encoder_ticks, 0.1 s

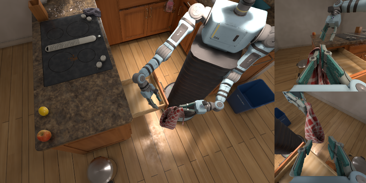R joints 52 17 42 50 -98 89, 531 -211 1039, 8 63 -77, 99 -12 1, 49. L joints 16 -9 69 79 -58 87, 489 -50 1032, 47 -88 -8, -88 -47 0, 3. Torso joints 503. Camera 923 -159 1970, -39 -20 -90, -45 89 0
2643,2244,2524,2622,937,3055,49,2225,1951,2839,2950,1383,3038,3,503

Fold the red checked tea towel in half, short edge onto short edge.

2626,2250,2563,2640,936,2979,53,2241,1964,2905,2927,1324,3123,0,503
